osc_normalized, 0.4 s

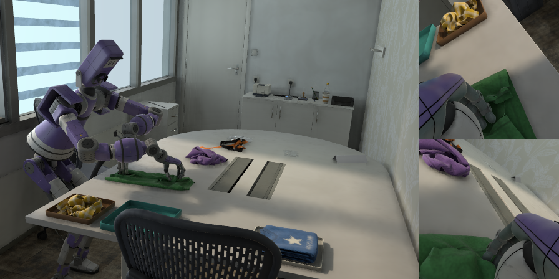R 642 -68 41, 11 13 -99, 64 75 17, 31, tips 15 24 124, 21 70 125, 4 70 125, -12 70 122. L 352 -64 31, -3 15 -99, -21 97 16, 31, tips 15 -24 124, 21 -70 125, 4 -70 125, -13 -70 122. Base. Camera 1368 -1953 782, -27 93 -26, 95 29 6

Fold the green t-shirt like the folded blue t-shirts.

[-0.009, -0.006, 0.031, -0.011, 0.009, 0.000, 0.35, 0.000, 0.000, 0.000, 0.000, 0.000, 0.000, 0.000, 0.000, 0.000, 0.000, 0.000, 0.000, -0.006, 0.009, 0.031, 0.009, 0.011, 0.042, 0.34, 0.000, 0.000, 0.000, 0.000, 0.000, 0.000, 0.000, 0.000, 0.000, 0.000, 0.000, 0.000, 0.000, 0.000, 0.000]
